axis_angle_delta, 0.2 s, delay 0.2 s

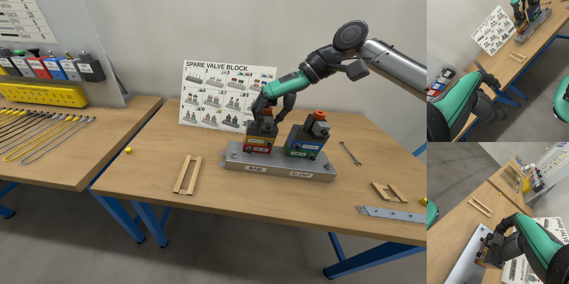R 527 -213 201, 3 1 -100, 26 97 2, 22, tips 15 30 124, 22 66 125, 7 67 125, -10 43 56, -22 42 51. L 269 329 302, -1 0 -100, -86 50 1, 55, tips 15 -12 124, 24 -81 125, 6 -82 126, -9 -40 66, -22 -39 59. Base. Camera 183 -11 429, 76 -10 -65, -11 -99 2

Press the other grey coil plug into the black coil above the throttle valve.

right position: 0.0 0.0 -0.3; rotation: 0.33 0.87 0.36 0.2; gripper: 0.7; thumb: 0.6 3.3 -1.5; index: -0.2 -1.8 -0.7; middle: -0.2 -1.6 -0.7; ring: 0.0 -0.1 0.0; little: 0.0 0.0 0.0
left position: 0.0 0.0 0.0; thumb: 0.0 0.0 0.0; index: 0.0 -0.1 0.0; middle: 0.0 0.0 0.0; ring: 0.0 0.0 -0.1; little: 0.0 0.0 0.0
